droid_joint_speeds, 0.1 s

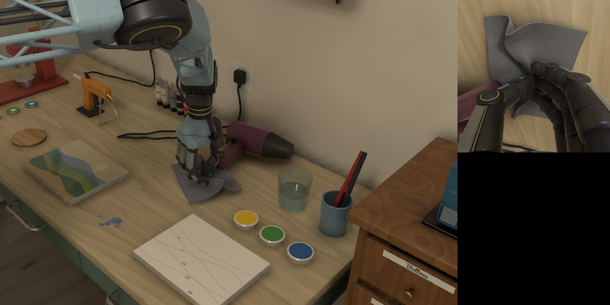R joints 33 80 49 84 107 -51 58, 799 -34 774, 1 0 -100, -96 28 -1, 0, tips 0 -12 176, 30 3 176, 0 11 178, -30 3 178. Torso joints 631. Camera 40 -830 1534, 62 57 -53, 69 -73 2

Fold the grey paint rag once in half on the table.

[0.00, 0.00, 0.00, 0.00, 0.00, 0.00, 0.00, 1.00, 0.000, 0.000, 0.000, 0.000, 0.000, 0.000, 0.000, 0.000, 0.000, 0.000, 0.000, 0.000, 0.000]
